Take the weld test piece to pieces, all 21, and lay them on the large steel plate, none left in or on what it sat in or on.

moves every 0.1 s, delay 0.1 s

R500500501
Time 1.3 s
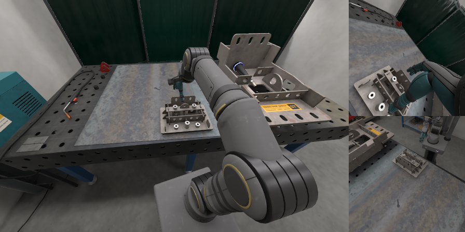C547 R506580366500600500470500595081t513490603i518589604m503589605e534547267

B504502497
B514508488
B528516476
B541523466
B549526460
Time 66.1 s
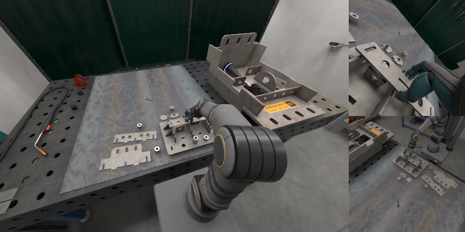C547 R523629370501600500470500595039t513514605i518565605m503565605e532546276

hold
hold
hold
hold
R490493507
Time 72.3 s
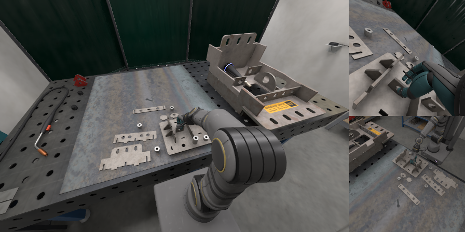C547 R510638362487599496470500596020t513523605i518556605m503555605e531546277

hold
Rt500504500i500497500m500497500
Rt500506500i500494500m500495500
Rt500506500m500495500
Rt500505500i500494500m500495500
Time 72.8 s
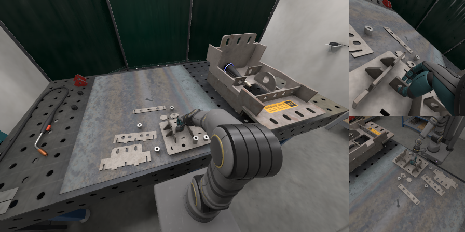C547 R510640362487599496471500596013t513527605i518552606m503552605e530547278

Rt500505500i500494500m500495500
Rt500505500i500494500m500495500
Rt500505500i500494500m500494500
Rt500503499i500497499m500499499
Rt500508497i499495498m500498499
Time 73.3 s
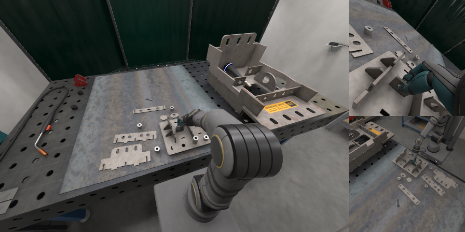C547 R510640362487599496471500596003t513530606i518546606m503546606e530546278

Rt501514494i499492496m500497497
Rt501516494i499490496m500496498
R500497500
R500492499
R500485499
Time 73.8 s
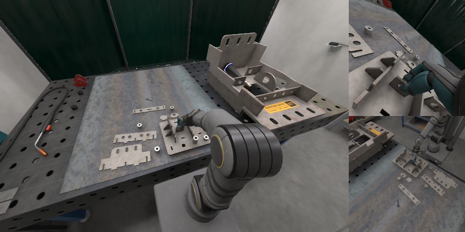C547 R510640362487599496471500596002t513532605i518546606m503546605e530547278

R500481499
R500484500
hold
R500497501499500500500
hold
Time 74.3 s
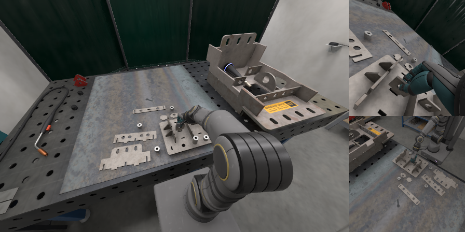C547 R509634362487599496471500596002t513532605i518546606m503546605e531546273

R501500500
R501497500
R499484501499501500500
R497467502498502500500
R493446502497503499500
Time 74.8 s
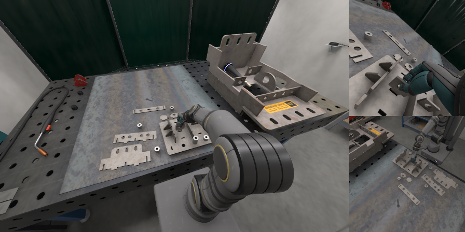C547 R509632362487599495471501596002t513532605i518545606m503546605e531546273

R486432502495504499500
R471430503494506498500
R455440506492506498500
R438461509492507498500
R427481512492507499500
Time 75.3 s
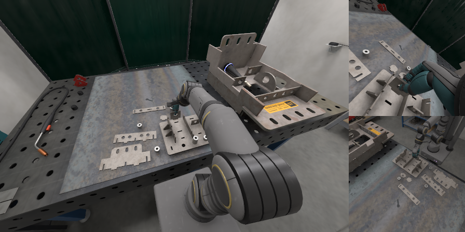C547 R500605363489599489477509597001t512532605i518546606m503546606e528547267

R420494512492507499500
R419499511492507500500
R419499510492507500500
R420499511492507500500t502514495m501495497
R419501511492507500500
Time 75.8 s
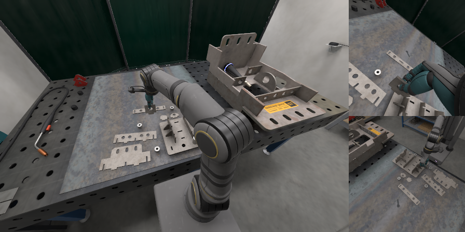C547 R466600367490597477488522597001t512532605i518546606m503547606e524549290

R421508512493507500500
R431528510493507501500
R446549509493507501500
R464567506493507501500
R478574504494506501500
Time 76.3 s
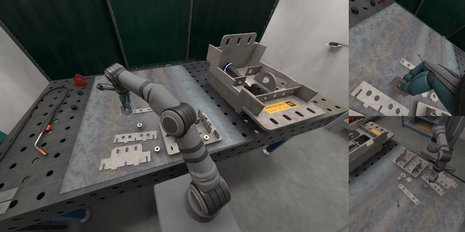C547 R431612371487593465500535594001t513532605i518545606m504546605e500570315

R489573501494505501500
R496565501495504501500
R500550503497503501500
R502536506
R503525512
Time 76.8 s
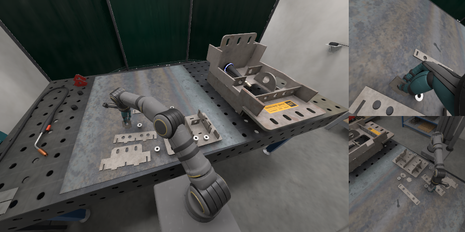C547 R426639371485590459506542590001t513532605i518545606m504546605e497577319

R503520517t502511497i500492497m500497499
R502518514t501504499i500497499m500499500
R501517507t500499500i500501500m500501500
R501511501t500498500i499502500m500502500
Rt500497500i499502500m500503500
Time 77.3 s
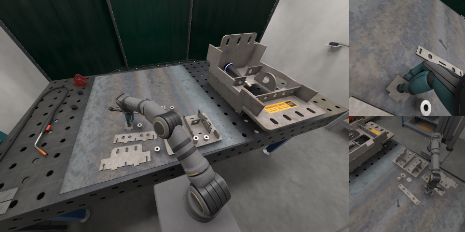C547 R427649376484590459506543590001t513532605i518546606m504546605e495583322

Rt500497500i500502500m500503500
Rt500494500i500507500m500506500
Ri500508499
Ri500507499
Ri500504499
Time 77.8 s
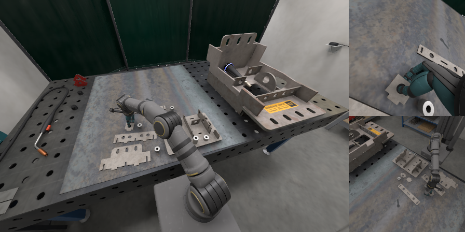C547 R427651376484590459506542590014t512526605i517553606m504552605e495584322

R501498500m500501500
Ri500499500
Ri500497500
hold
hold
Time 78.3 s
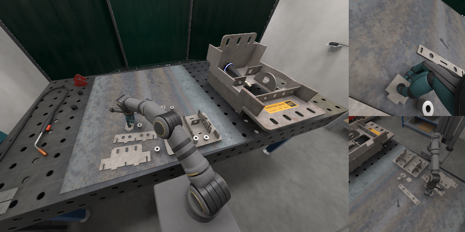C547 R427651376484590459506542590018t513525605i518556605m504554605e496583322

Ri500498500
hold
R501498505502500500500
R501497514507500500500
R501489518511501499500t500498500i501500500m500501500
R501475514511503499500i500501500
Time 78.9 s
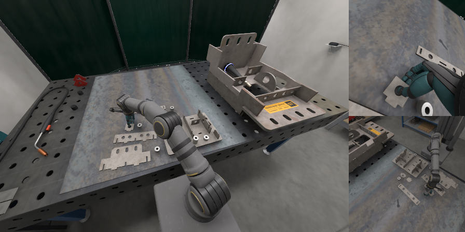C547 R427650378484591462506540592017t513525605i517554605m504554605e495584322

R505457506510508497500i500502500m500501500
R512442499508516496500
R525439492506522494500
R541446487505526493500
R556463482504529492500
